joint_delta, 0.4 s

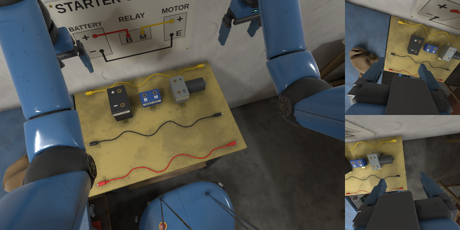R joints 10 27 87 0 -114 -10, 577 -300 296, 0 0 -100, 0 -100 0, 94. L joints -1 31 83 0 -114 1, 604 206 310, 0 0 -100, 0 -100 0, 94. Torso joints 845. Base. Camera 210 65 767, 36 -15 -92, -35 -94 2

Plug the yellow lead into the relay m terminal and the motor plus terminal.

R500498504500499500500 L500498504500498500500 B526517480
